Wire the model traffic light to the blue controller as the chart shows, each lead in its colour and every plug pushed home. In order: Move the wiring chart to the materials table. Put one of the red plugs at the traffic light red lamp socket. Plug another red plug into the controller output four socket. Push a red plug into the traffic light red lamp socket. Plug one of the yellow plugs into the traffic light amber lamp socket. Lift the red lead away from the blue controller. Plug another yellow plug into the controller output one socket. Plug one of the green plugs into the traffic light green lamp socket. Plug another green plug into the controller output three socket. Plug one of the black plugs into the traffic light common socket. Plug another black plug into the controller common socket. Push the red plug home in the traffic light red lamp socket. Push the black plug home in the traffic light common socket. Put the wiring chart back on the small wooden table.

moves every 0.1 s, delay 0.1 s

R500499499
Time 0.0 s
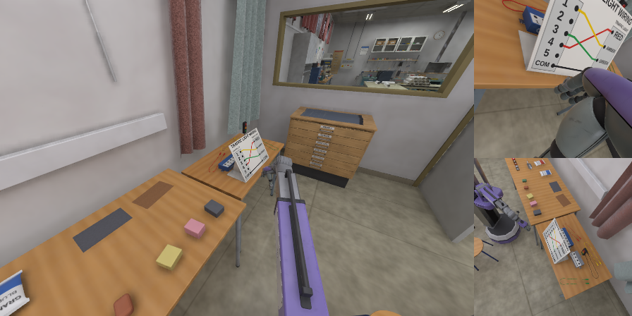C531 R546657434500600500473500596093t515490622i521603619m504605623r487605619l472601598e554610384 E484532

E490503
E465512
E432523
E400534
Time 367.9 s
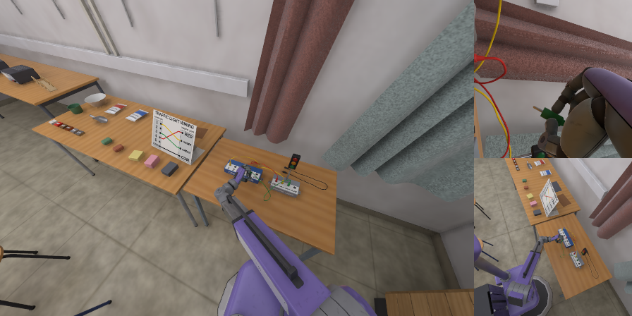C548 R520692393590532530492444583000t518535604i519558604m506534577r492529570l483531562e491677334 E523549

R469520535482483493500
R478519533482483494500
R486518533482483495500
R496519533481483496500
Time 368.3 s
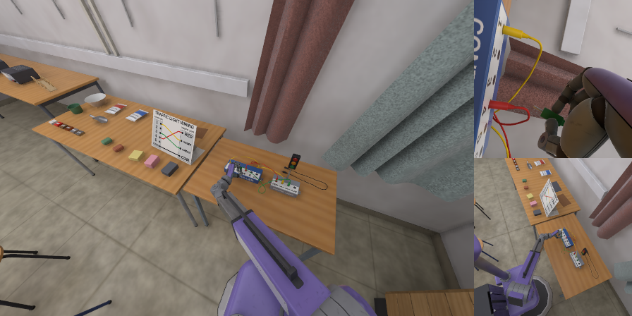C548 R507700407586530542468467589000t518535604i519558604m506534577r492529570l483531562e486679341 E523549

R504520531481484496500
R510517526484487497500
R511512519488490498500
R508506511
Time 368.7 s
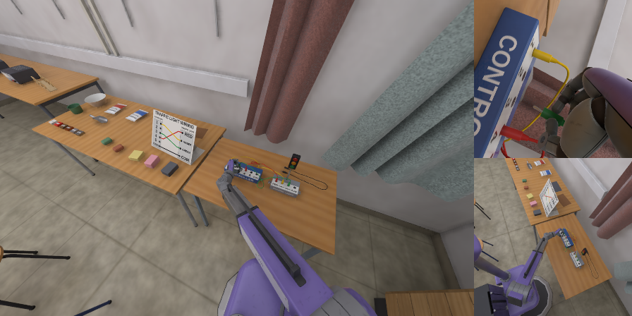C548 R506707419579535550449491586000t518535604i519558604m506534577r492529570l483531562e493678350 E523549

R505501504497497500500
R502499501
hold
Ri500498499r500500499
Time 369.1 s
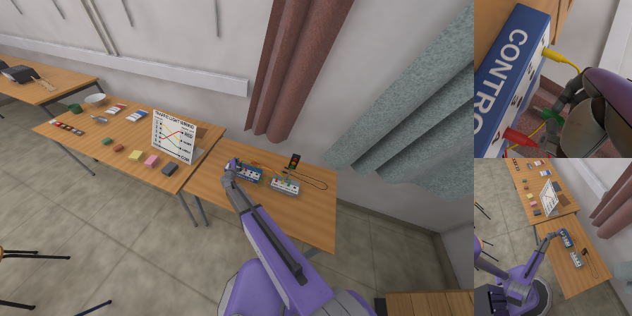C548 R508709422577537552445497583000t518535604i519558604m506534577r492529570l483531562e496677352 E523549

R501499499501500501500
hold
hold
hold
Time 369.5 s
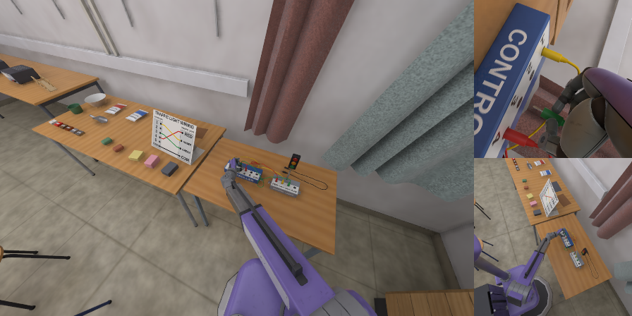C548 R508709422576538553445496583000t518535604i519558604m506534577r492530570l483531562e496677352 E523549

hold
hold
R501500500500500498500
R500502500501500497500
R500504500502500495500
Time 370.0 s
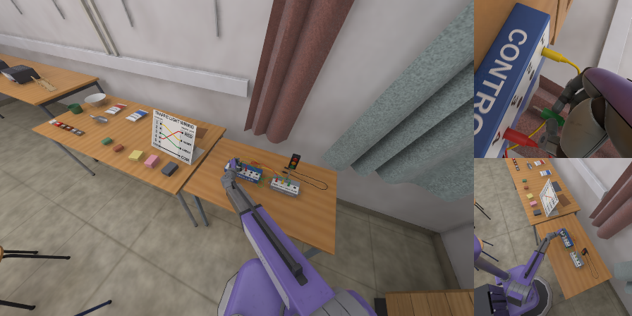C548 R508709422577537553445496583000t518535604i519558604m506534577r492530570l483531562e496677352 E523549

R500505500502500494500
R500506500502500494500
R500506499502500495500
R500504499
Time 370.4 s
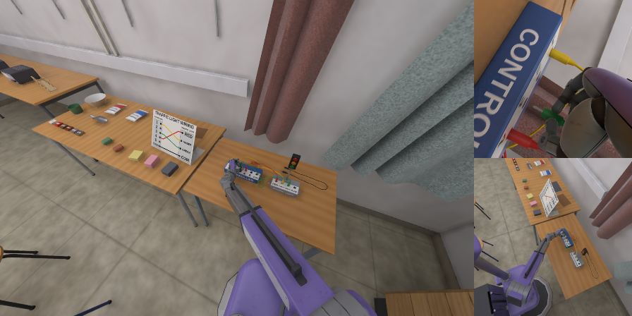C548 R508711422579530553444498583000t518535604i519558604m506534577r492530570l483531562e495681352 E523549

R501502499
hold
hold
hold
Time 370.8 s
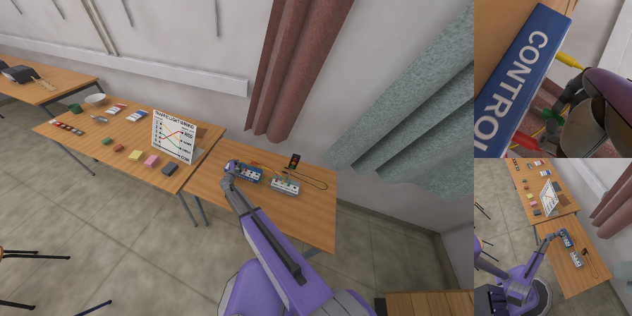C548 R508712422580528554444499583000t518535604i519558604m506534577r492530570l483531562e494684352 E523549

R500500499
hold
R500500499
R500500499
hold
R500500499
